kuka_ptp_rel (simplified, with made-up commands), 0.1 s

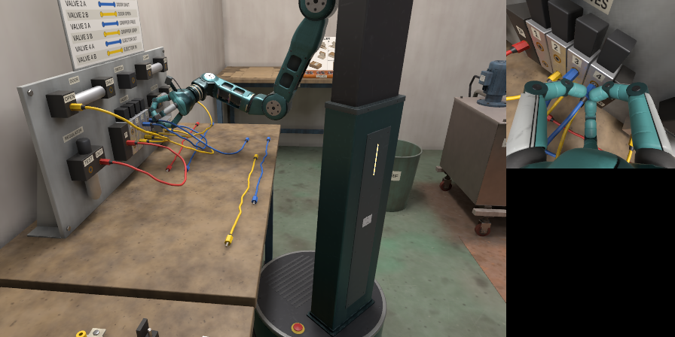R joints -32 15 95 74 -83 51, 414 424 956, 31 83 -46, 87 -44 -21, 9, tips 0 -16 135, 6 4 131, -14 8 135. Torso joints 675. Base. Camera -690 864 1290, 71 -56 -42, -62 -78 -2

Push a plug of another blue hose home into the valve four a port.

GRIP(0.0)
